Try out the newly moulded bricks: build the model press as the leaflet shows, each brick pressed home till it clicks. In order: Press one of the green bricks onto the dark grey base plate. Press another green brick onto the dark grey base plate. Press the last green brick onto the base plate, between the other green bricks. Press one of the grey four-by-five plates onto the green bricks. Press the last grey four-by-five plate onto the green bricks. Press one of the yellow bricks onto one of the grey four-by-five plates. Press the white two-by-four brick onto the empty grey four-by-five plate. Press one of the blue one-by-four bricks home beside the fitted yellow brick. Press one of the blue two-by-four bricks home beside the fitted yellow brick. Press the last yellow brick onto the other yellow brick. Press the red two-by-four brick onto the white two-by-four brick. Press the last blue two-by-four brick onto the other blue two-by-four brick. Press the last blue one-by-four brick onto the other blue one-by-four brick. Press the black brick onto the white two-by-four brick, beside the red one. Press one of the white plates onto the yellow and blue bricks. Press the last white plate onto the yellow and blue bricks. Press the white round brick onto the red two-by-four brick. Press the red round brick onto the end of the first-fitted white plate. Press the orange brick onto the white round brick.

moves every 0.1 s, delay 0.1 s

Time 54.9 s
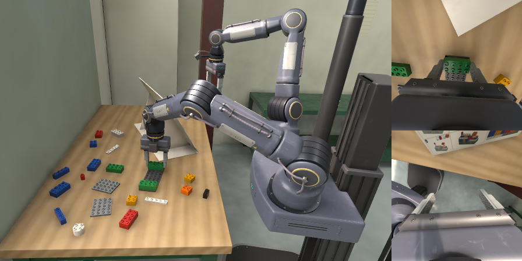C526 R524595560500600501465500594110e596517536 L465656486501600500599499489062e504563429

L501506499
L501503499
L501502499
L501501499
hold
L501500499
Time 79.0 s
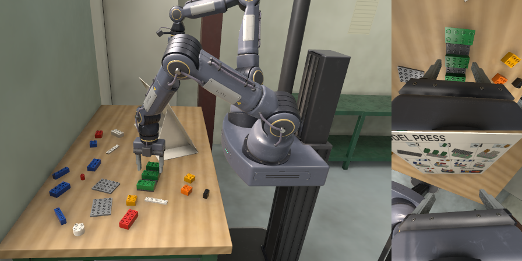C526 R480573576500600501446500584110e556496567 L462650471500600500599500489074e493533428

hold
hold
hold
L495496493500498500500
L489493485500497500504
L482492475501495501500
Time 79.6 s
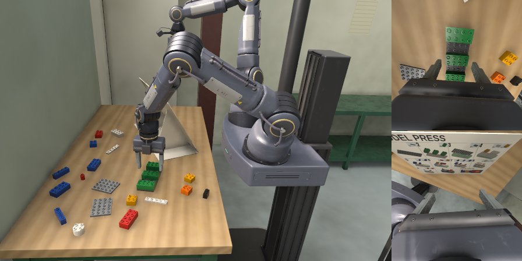C526 R479573576500600501446500584110e556496567 L460648469501600500600499491074e493533426

L478492470501494501500
L475493467500493500500
L475495467500494500500
L474499467500494500500
L473501466500494500500
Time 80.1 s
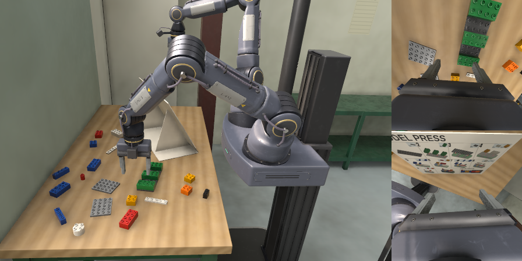C526 R479573576500600501446500584110e556496567 L450645455500600501600500500078e494534418

L473503464500493500500
L472504462500493501504
L474505464500494501500
L477506470500494500500
L479508475499494500500
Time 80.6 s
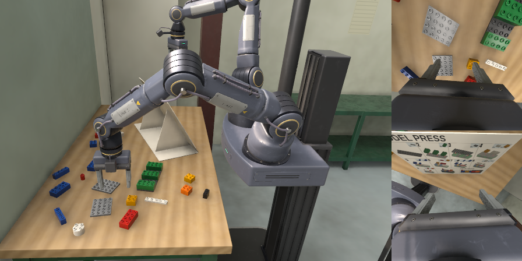C526 R479573575500600501446500584110e556496567 L434647435500600501599500513082e492544409

L483511482499495500497
L488513487500497501500
L493513491500498501500
L497508495
hold
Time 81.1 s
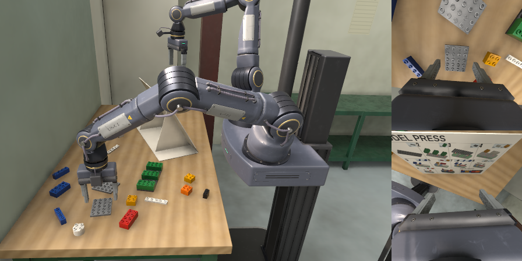C526 R479573575500600501446500584110e556496567 L427654427500600501598500519079e490551409

hold
hold
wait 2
L501506503
L501513505
L501515505
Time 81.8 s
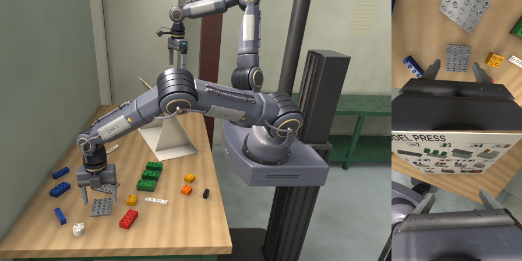C526 R480573575500600501446500584110e556496567 L427655427500600500598500519079e489552409

L500511503
L500505501500500500500
hold
hold
hold
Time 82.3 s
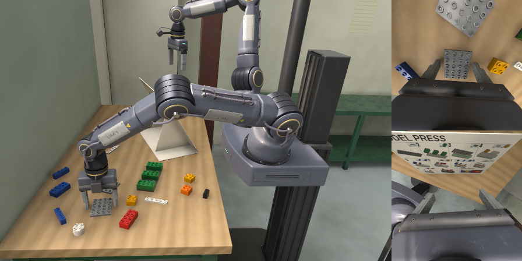C526 R479573575500600501446500584110e556496567 L427660428500600500598500519079e488555411

L501500500
hold
L501501500
L501501500
L501501500
hold
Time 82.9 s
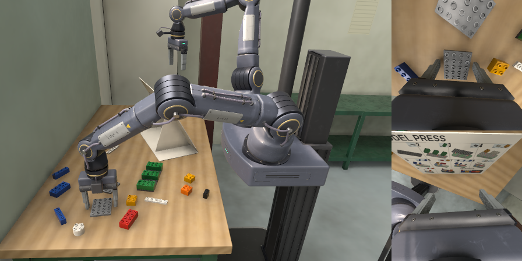C526 R479573575500600501446500584110e556496567 L427660429500600500598500519079e488556411

L501501500
hold
L501501500
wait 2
L501499499
L501499498500500500460
L501498498500500500460
L501498499500500500460
L501499499
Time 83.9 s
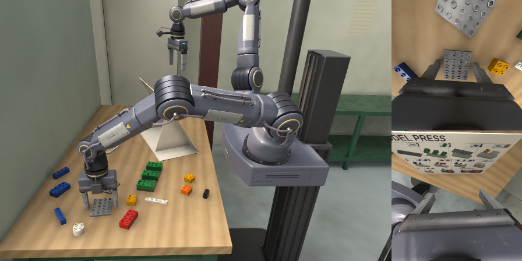C526 R479573576500600501446500584110e556496567 L427661428500600500598500519079e488556411

L501499500500500500460
L501500500500500500490
L501500500500500500490
L501500500500500500490
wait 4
L500489500
L500479501
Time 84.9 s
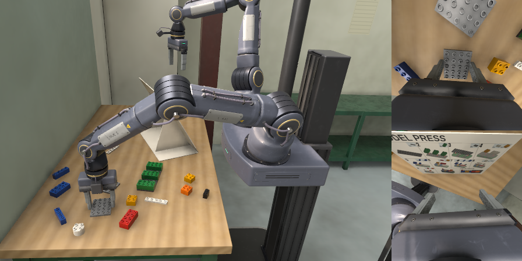C526 R479573575500600501446500584110e556496567 L427660428500600500598500519063e488555411

L503474504500502500500
L509477508500504500500
L518480515500506500500
L527485523500507500500
L534489529500508500500
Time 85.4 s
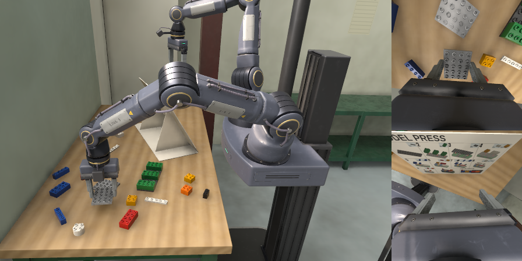C526 R479573575500600501446500584110e556496567 L432649433500600500599500513063e492544411

L536493530500507500500
L534496530501507500500
L532499529501507500500
L529501526500507500500
L528503526500506500500
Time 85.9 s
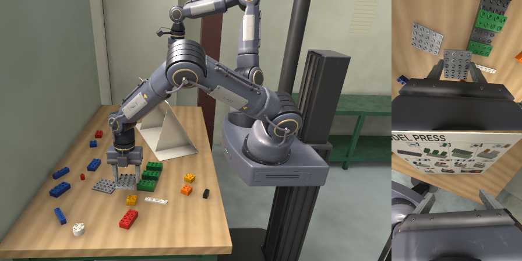C526 R480573576500600501446500584110e556496567 L447647447500600500600500501063e495535415

L526505525500506500500
L524506522500505499500
L520505519500504499500
L513504513500503500500
L508502507
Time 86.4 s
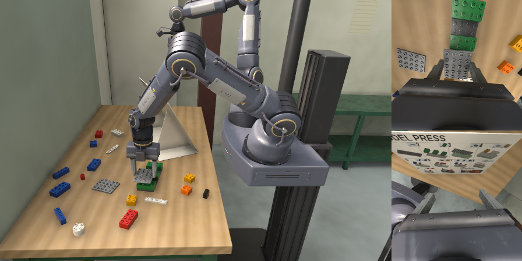C526 R479573576500600501446500584110e556496567 L459649460500600500600500491063e494532422

hold
hold
hold
L501503500
L501506500500501500500
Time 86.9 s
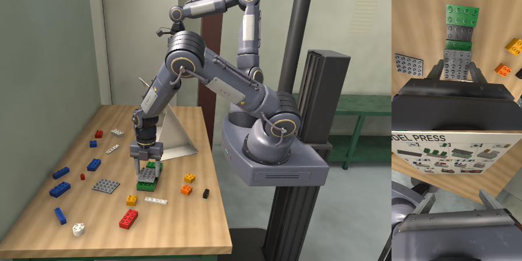C526 R479573576500600501446500584110e556496567 L461650461500600500599500490063e494532424

L502506500
L501503499
L501501499
hold
hold
hold
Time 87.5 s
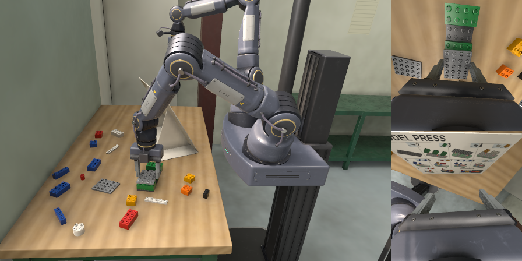C526 R479573576500600501446500584110e556496567 L461652462500600500599500489063e493533424

L501500500
hold
hold
L501500499
L501501499
hold
L501501500
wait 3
L501500499
hold
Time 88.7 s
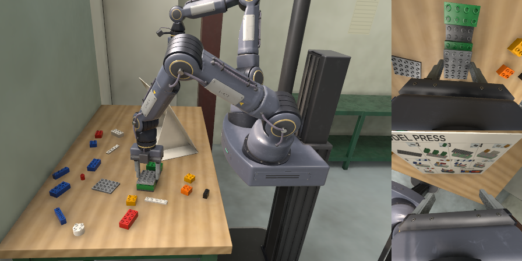C526 R479573576500600501446500584110e555495567 L461653462500600500599500489063e493534424

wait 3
L502502500
L501504500
L501507500
L501510500
L502511500
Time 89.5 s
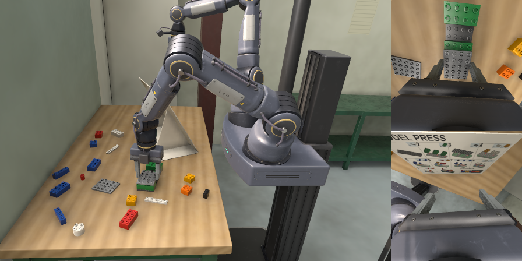C526 R480573576500600501446500584110e555495567 L461653461500600500599500489063e493534424

L502512499
L502513499501500500500
hold
hold
L502512499
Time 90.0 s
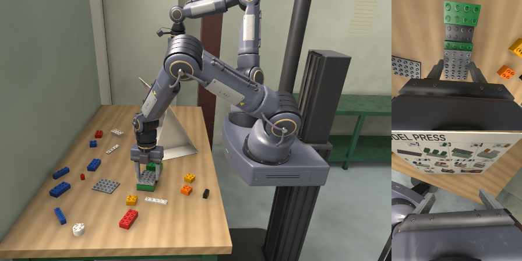C526 R480573576500600501446500584110e555495566 L461654461500600500599500489063e492534425

L502513499
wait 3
L501500500
L502500500500500500514
L502500500500500500509
hold
L502499500
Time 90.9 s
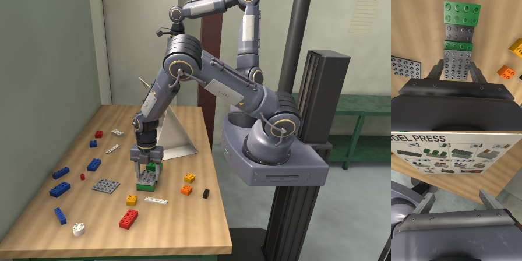C526 R479573576500600501446500584110e556496567 L461654461500600500599500489074e493534425

L501497500
L501490500
L501484499500500500460
L500487497500500500460
L500495495500500500460
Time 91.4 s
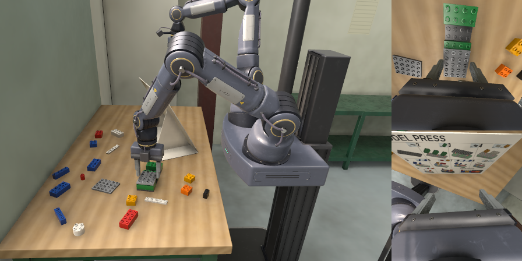C526 R479573576500600501446500584110e556496567 L461650461500600500599500489050e495531424

L499499493501500500460
L498499493500500500468
L499499496500500500500
hold
hold
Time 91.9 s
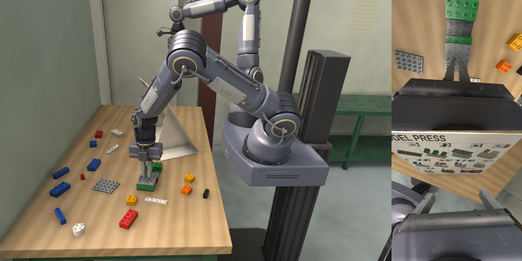C526 R479573576500600501446500584110e556496567 L460649459500600500599500489003e495531422

hold
L501501499
L501504499
L501506499
L501507500
L501506500
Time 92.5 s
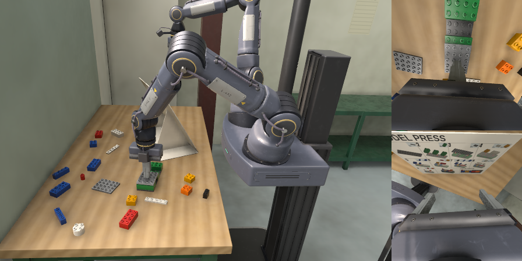C526 R479573576500600501446500584110e556496567 L460651459500600500599500489000e494532422

L501507500
L501510500
L501513500
L501515500
L501515500
